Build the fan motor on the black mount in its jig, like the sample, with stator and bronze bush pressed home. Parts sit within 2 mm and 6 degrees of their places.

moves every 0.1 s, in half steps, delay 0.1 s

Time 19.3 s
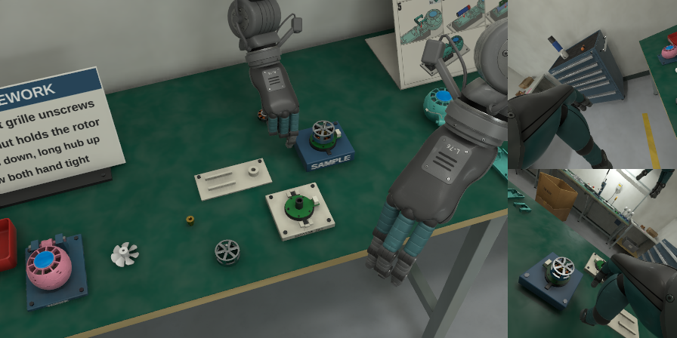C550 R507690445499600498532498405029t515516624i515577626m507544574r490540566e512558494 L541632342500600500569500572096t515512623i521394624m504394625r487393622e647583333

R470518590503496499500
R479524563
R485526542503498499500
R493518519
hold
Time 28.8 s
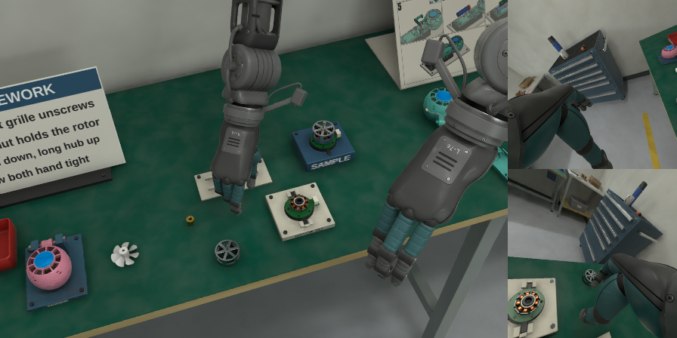C550 R487688399501600500453500412028t515517624i515576625m506544574r490540566e517573477 L541632342500600500569500572096t515512623i521394624m504394625r487393622e646583333

R439508496502566501500e540538480
R440510494502566501500e533534461
R438512493501566503500e533534445
R441516492501562503500e530530432
R452524493501548503500e522522426
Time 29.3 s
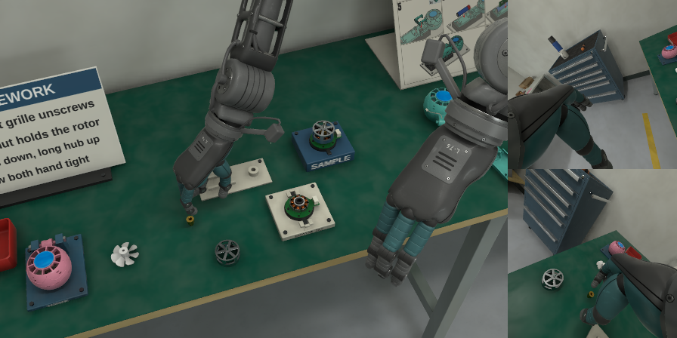C550 R473689398501600500414501449028t515517624i515576625m506544574r490540566e525580470 L541632342500600500569500572096t515512623i521394624m504394625r487393622e646583333

R464526495501532503500e515512427
R483518498
R495506497500504500500
hold
hold
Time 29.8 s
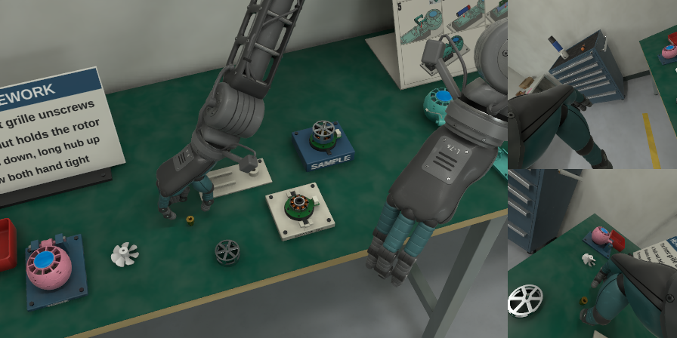C550 R465694397500600500404500472028t515517624i515576625m506544574r490540566e528583456 L541632342500600500569500572096t515512623i521394624m504394625r487393622e646583333

hold
hold
R500508500
R500516500
R500520500
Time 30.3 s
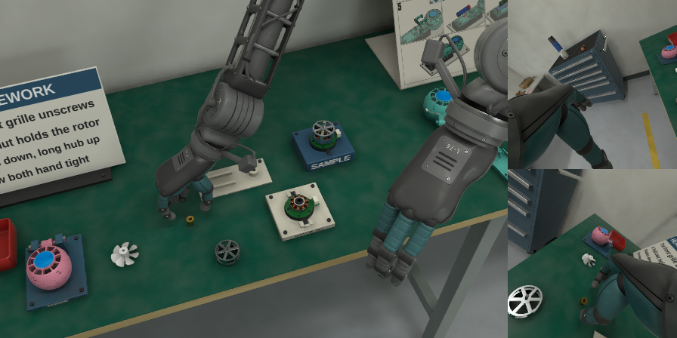C550 R465695397500600500404500472028t515517624i515576625m506544574r490540566e528583454 L541632342500600500569500572096t515512623i521394624m504394625r487393622e647583333

R500522500
R500520500
R501514498
R502508501
R500502500
